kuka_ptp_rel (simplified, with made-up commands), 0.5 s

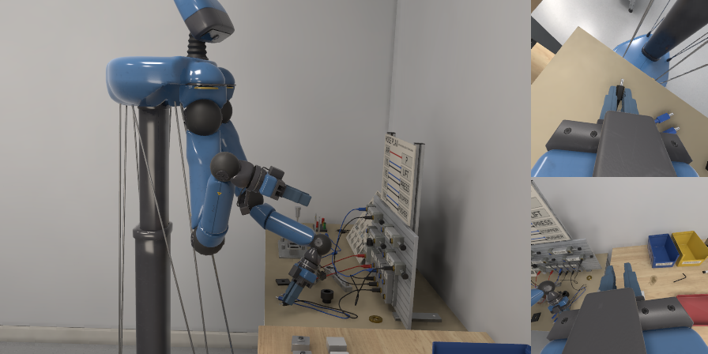R joints 72 9 138 70 -103 -33, 379 -468 497, 92 13 -37, 14 -99 0, 19. L joints -30 20 55 27 -94 -127, 366 -67 51, -49 -24 -84, -43 90 0, 14. Torso joints 820. Base. Camera 286 -1824 785, -1 99 -17, 100 1 3

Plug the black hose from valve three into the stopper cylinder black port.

R: PTP_REL {A1 -0.08, A2 0.04, A3 -0.11, A4 -0.09, A5 0.04, A6 -0.03}
L: PTP_REL {A1 4.59, A2 -7.60, A3 25.35, A4 5.73, A5 -9.69, A6 19.79}
L: GRIP(0.0)
